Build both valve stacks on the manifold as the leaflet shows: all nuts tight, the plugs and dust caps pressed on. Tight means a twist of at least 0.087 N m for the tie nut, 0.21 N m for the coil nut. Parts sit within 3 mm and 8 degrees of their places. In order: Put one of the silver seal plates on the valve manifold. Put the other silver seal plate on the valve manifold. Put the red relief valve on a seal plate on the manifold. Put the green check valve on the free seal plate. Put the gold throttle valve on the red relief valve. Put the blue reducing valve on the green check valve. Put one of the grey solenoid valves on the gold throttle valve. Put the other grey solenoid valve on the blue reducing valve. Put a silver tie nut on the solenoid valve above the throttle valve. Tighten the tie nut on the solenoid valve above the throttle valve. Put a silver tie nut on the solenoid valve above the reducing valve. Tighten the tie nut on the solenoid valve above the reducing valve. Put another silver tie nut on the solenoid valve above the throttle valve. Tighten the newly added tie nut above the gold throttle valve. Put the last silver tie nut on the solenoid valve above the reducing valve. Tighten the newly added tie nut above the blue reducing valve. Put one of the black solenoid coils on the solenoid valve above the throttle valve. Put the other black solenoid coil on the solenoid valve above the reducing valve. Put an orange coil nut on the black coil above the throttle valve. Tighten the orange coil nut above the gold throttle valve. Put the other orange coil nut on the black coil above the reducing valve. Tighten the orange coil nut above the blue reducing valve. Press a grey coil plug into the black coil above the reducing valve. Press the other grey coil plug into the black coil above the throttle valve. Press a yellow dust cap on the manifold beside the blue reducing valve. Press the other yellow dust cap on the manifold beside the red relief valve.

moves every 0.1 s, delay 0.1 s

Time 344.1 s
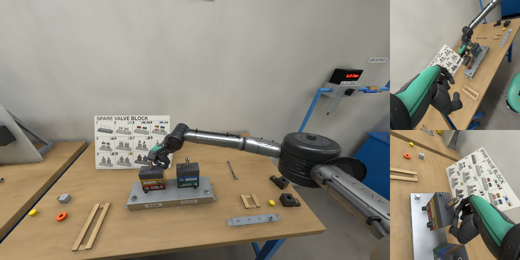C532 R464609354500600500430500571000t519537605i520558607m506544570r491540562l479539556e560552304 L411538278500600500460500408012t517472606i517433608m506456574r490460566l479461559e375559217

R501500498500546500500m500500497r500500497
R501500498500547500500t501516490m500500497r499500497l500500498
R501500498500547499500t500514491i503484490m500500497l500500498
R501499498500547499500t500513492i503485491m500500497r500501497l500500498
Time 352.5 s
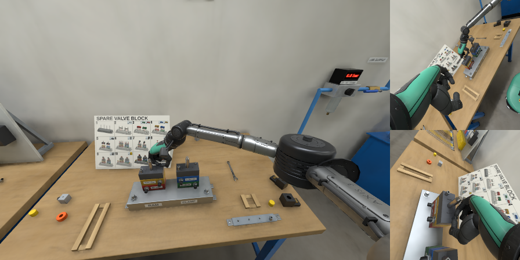C532 R464608354500600500406500535001t517535606i518559608m506543574r490540566l479539559e559552304 L411538278500600500460500408012t517472606i517433608m506456574r490460566l479461559e374559217

R501500499500536500500t502514491i503485491m500500497r500500497l500500497e506499499
R500500498500543500500t503516490i504483490m500500497
R500500498500546500500t503516490i504482489m500500497r500500497
R500499498501547500500i504483489m500500497r500500497l501501498
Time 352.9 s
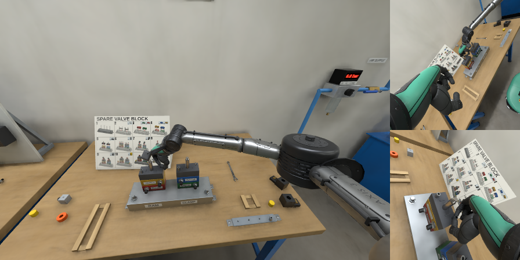C532 R465609354500600500441500581000t519537605i518558607m506543571r490540563l479539556e559552304 L411539278500600500460500408012t517472606i517433608m506456574r490460566l479461559e374559217

R499499497501547499500t501515491i504484490m500500497l501501498
R499499498500546499500t500513491i503485490m500500497r500500497l501501498
R499499498500546500500t500512492i503486491m500500497l500500498
R498499498500547500500t500511493i503487492m500500497r500501497l500500498e456501494
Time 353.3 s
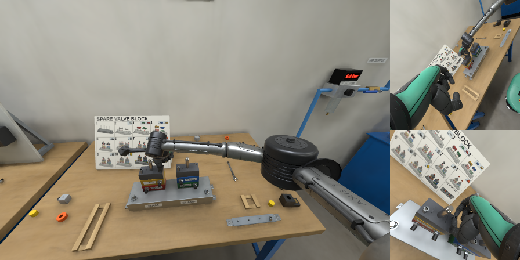C532 R465609353499600500503500600000t519537606i519557608m506543567r490540560l479540554e547554304 L411539278500600500460500408012t517472606i517433608m506456574r490460566l479461559e374559217

R498499498500547499500t500510494i502489493m500500497l500500498
R498498499500546499500m500501498r500501498l500501498e447496487
R498498499500543499500t501508496i502492495
R498498499500525499500t501503499i500497499m500500501r500500501l500500501
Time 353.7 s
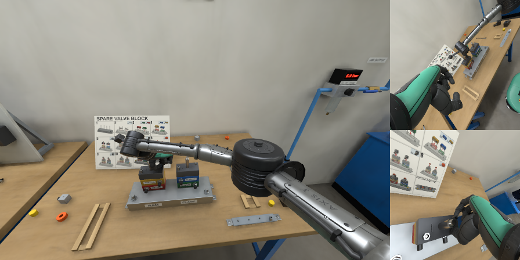C532 R465609353500600500563500578000t517536606i520557608m506544564r490541557l478541551e527553299 L411538278500600500460500408012t517472606i517433608m506456574r490460566l479461559e374559217

R499499500500503499500t501500500i499500500
R500499501499475500500t501499500i499501500
R501500501499455500500t501498499i499502499e550497518
R502500501499445500500t501497500i500503499
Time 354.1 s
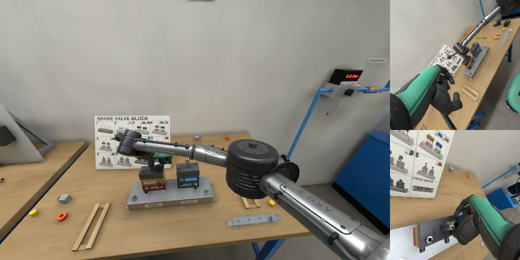C532 R465609353500600500541500591002t518535606i518559608m506544565r490541559l478541553e535553301 L411538278500600500460500408012t517472606i517433608m506456574r490460566l479461559e375559217

R502500500499443500500t500494500i499506500m500500502r500500501l500499501
R501500500499442500500t499493501i499506500m500500505r500500502l500500502e551496506
R500501500499443501500t499502500i500497500m500500509r500500507l501499507
R499500501499447501500l501499506e532497500
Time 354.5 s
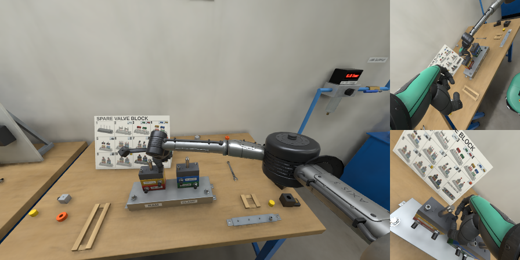C532 R465609353501600500461501592010t517529606i518564608m506543570r490540561l478540556e555551305 L411538278500600500460501408012t517472606i517433608m506456574r490460566l479461559e374559217

R499500502499451501500t500505500e520495500
R499499503500454501500t500503500i500496500
R499499502500457502500i500501500
R499499501499462502500t500502500i500501500
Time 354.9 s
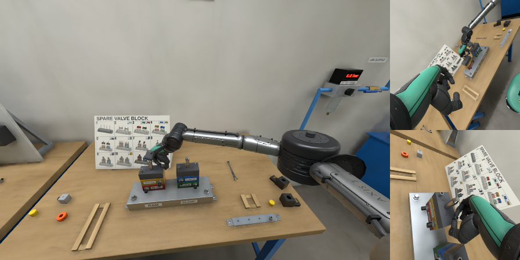C532 R464609354501600500413501548002t517534607i518559608m506543574r490541566l479539560e560551304 L411538278500600500460500408012t517472606i517433608m506456574r490460566l479461559e375559217

R499499501500476502500t501502498i501495497l500500499
R499499500500491501500t502509494i503487493m500500497r500500498l500500498
Rt502516489i504482488r500500497l500500497
Rt501512493i502487493m500500497l501500497
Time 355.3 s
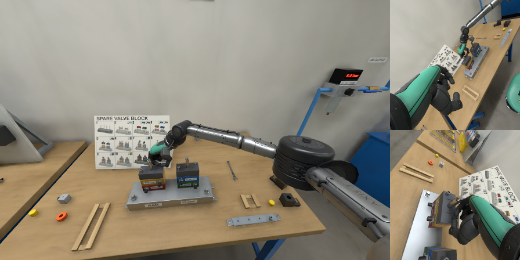C532 R464608354500600501404500529000t518535605i521557607m506544573r490541565l479539558e558554304 L411538278500600500460500408012t517472606i517433608m506456574r490460566l479461559e375559217

Rt502513493i501486492m500500497r500500497
R501500499499504500500t501512493i503487492m500500497r500500497l501501498
R501500498499510500500i503488492m500500497l500500498
R501501497499523499500m500500497r500500497l500500498
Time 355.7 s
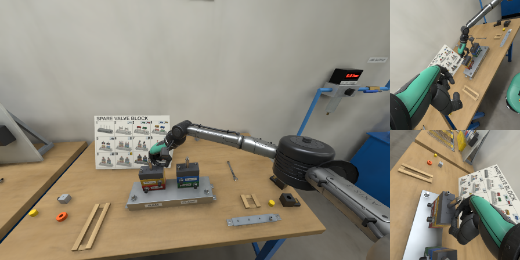C532 R464608354500600500406500535000t518536606i519557607m506544568r490541561l479540555e559553304 L411538278500600500460500408012t517472606i517433608m506456574r490460566l479461559e375559217

R502501497499535499500t501511494m500500497l500500498e506495500
R502500497500543499500t500510494i502489493m500500497r500501497l500501498
R501500496500546500500t500509494m500500497l500501498
R501500496500546500500m500501498
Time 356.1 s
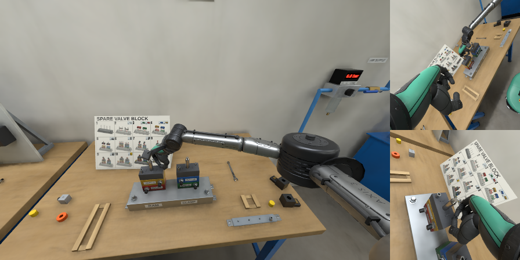C532 R465609354500600499440501580000t518536605i518557607m506544565r491541558l479540552e559552304 L411539278500600500460500408012t517472606i517433608m506456574r490460566l479461559e375559216

R501500496500546500500t500508495m500501498r499501498l500501499
R500500497501547499500
R500500497501547499500e462502497
R500499496500547499500
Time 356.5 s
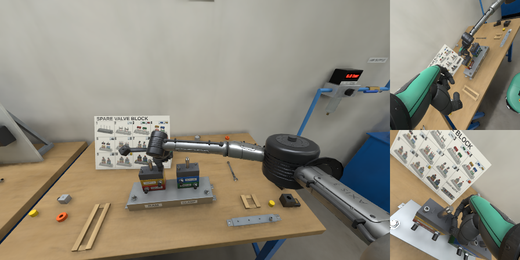C532 R465609353499600500501500600000t518536605i519557607m506545563r490542556l478541551e547553304 L411539278500600500460500408012t517472606i517433608m506456574r490460566l479461559e375559217

R499499497500547499500
R499499497500547500500e450497488
R499498497501544500500t500507496i502491495r500501500
R499498497501527499500t500503498i501496498
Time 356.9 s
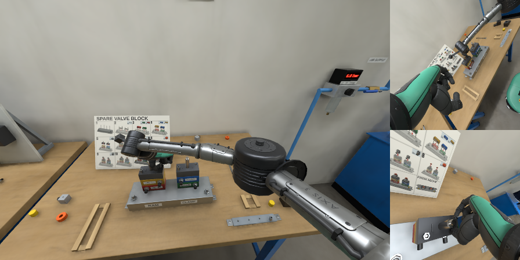C532 R465609352499600500562501578000t518536605i519557607m506545563r490542556l478541551e528552299 L411538278500600500460500408012t517472606i517433608m506456574r490460566l479461559e374559216

R499498498500505499500t501500500i500501500r500499500
R500499499500478500500t500499500i499501500r500499500
R501500500500456501500t500498500i499501499e547495518
R502500501500446500500t500497500i500502499
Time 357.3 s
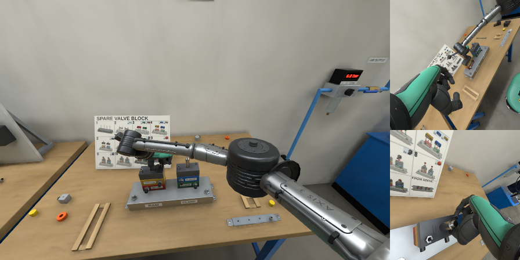C532 R465609353499600500542500591002t518535605i518559608m506545563r490541556l478541551e535552302 L411538278500600500460501408012t517472606i517433608m506456574r490460566l479461559e375559217

R501500501499443500500t500494500i500505499m500500501r500500501l500500501
R500500501499443501500t499495501i499507500m500499505r500499504e550497506
R499500501499443501500t499501501i499500501m500499511r500499510l501498508
R500500501500447501500t499504501i500497501m500499510
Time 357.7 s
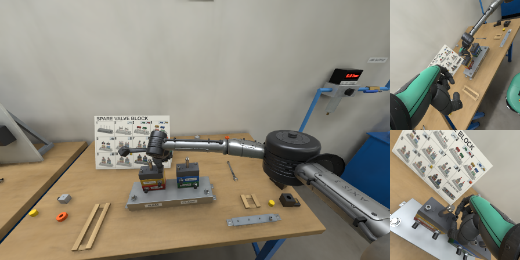C532 R465609353501600499463501593009t518530606i518565607m506543568r490540561l478541554e555550305 L411538278500600500460501408012t517472606i517433608m506456574r490460566l479461559e375559217

R500500502500451501500e521496500
R500500502499455501500t500504500i501495500r500500501
R499499503499457501500i500499500
R498499502499461502500
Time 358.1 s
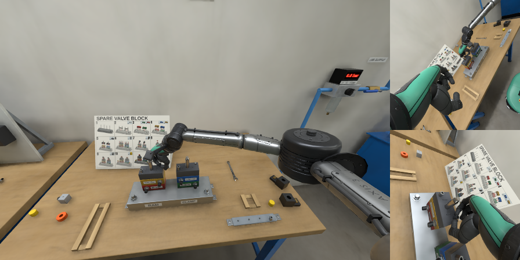C532 R464609353502600499413502550001t517535606i518560608m506543574r490540566l479539559e560550304 L411538278500600500460500408012t517472606i517433608m506456574r490460566l479461559e374559217

R498499501500475502500t500499500
R499499501500490501500t501504496i502492496m500500499r500500499l500500499
Rt502512492i503485492m500500497r500500497l500500497
Rt503518488i504481488
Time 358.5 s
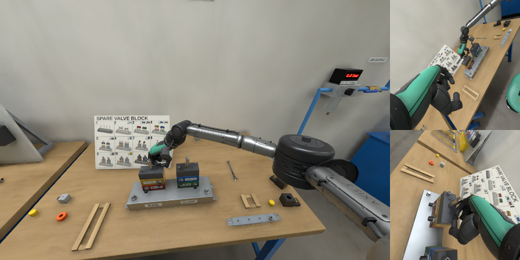C532 R464608354500600500404500528000t518536605i519558607m506543573r490540565l479539558e558553304 L411538278500600500460500408012t517472606i517433608m506456574r490460566l479461559e374559217

R500499499500502500500t502517490i503483489m500500497r500500497
R500499499500508501500t501518489i503482489m500500497r500500497l501501498
R501499500500515501500t501518489m500500497l501501498
R501500500500518500500i504482488m500500497r500500497l501501498e505489501
